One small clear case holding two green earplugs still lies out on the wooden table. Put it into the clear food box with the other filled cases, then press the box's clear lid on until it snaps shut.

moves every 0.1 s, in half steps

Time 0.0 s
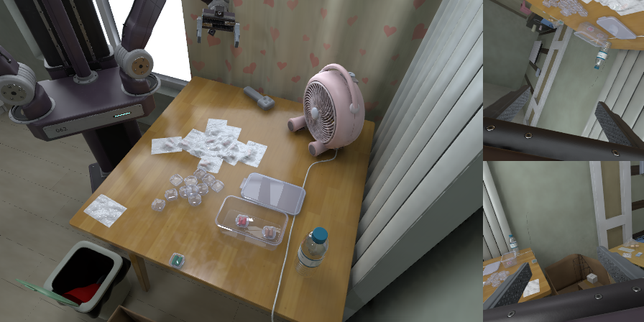C550 R311640384572507431431497428110e297584443 L484628480505507400599515505110e439590514

R500500498 L500500498
hold
L497504486502504496500
L490520448509512484500
L484534413517522471500
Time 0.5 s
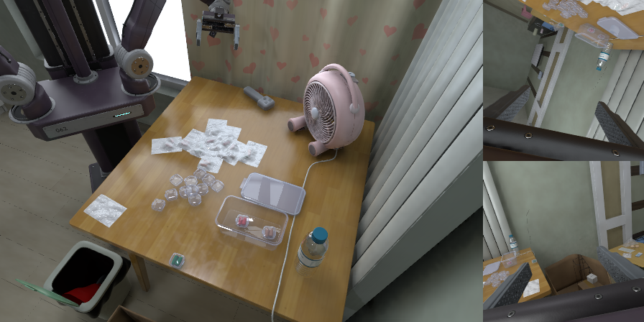C550 R311640384572507431431497428110e297584443 L483629478502508400599512503110e439590512

L479540399520528463500
L479542399520534459500
L479540405518538455500
L480540409516538453500
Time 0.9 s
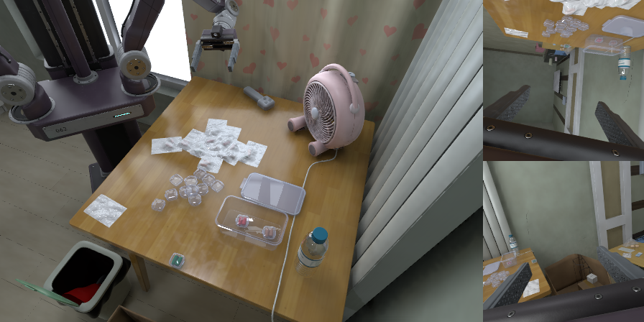C550 R311640384572507431431497428110e297584443 L479639454482525405595481477110e441587501

L480538413514540451500
L482536417510540451497
L484536419508540452500
L484534419504542452492
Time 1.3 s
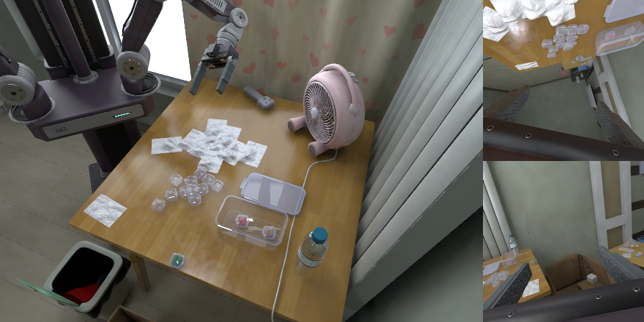C550 R311640384572507431431497428110e297584443 L475647436466542416572454448110e442587491

L484532421502542452500
L486534421500542452495
L486534419496542452500
L488534418494542452495
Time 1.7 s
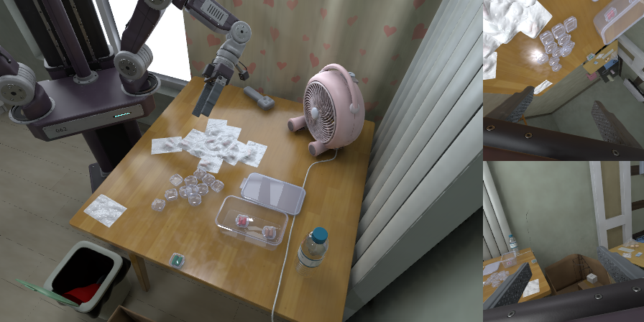C550 R311640384572507431431497428110e297584443 L472655419458556428532435431097e444589481

L488534418492542452500
L488532416490540452495
L488532416488540453500
L490532414488542453495
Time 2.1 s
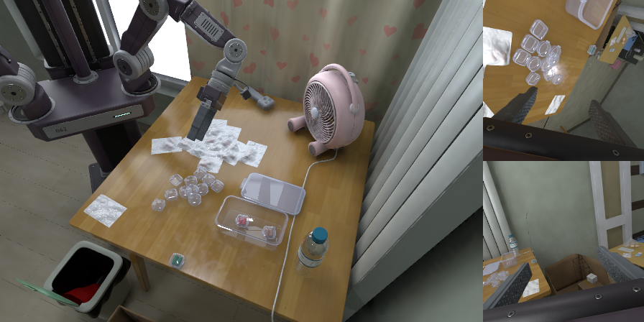C550 R311640384572507431431497428110e297584443 L469662401458566438485428433087e445592470

L490534412486542455500
L490534410484540455494
L490534410482540453500
L490532408482540453495
